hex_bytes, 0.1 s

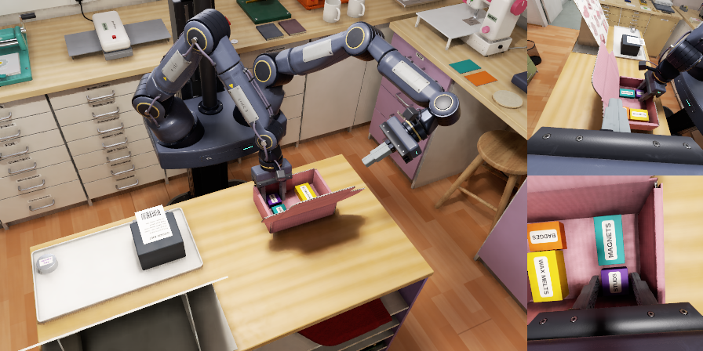R 53 1032 879, 8 98 -20, -93 0 -38, 51. L 286 800 812, -78 57 -26, -37 -8 93, 0. Base. Camera 1051, 2 73 69, 100 -2 0

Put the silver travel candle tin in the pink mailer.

81980779580080080089A800800800800800800FFF800800800
